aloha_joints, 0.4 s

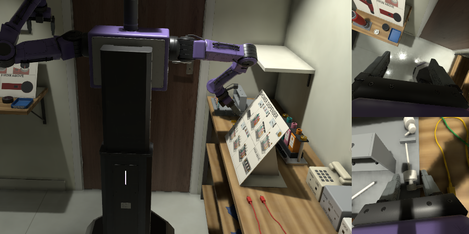R joints 78 85 57 108 -125 -86 -20, 361 -573 32, 11 -68 -73, -99 -15 -1, 52. L joints 106 123 126 138 -20 -138 -102, 257 449 453, 41 14 -90, 19 -98 -7, 94. Torso joints 827. Base. Camera -1521 -147 828, 91 -4 -41, -2 -100 5
[1.851, 2.154, 2.200, 2.410, -0.357, -2.404, -1.777, 1.00, 1.356, 1.477, 0.991, 1.885, -2.190, -1.509, -0.352, 0.56, 0.827, 0.000, 0.000, 0.000]

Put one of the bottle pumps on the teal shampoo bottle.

[1.852, 2.155, 2.200, 2.409, -0.357, -2.404, -1.778, 1.00, 1.353, 1.472, 0.986, 1.871, -2.197, -1.492, -0.355, 0.56, 0.827, 0.000, 0.000, 0.000]
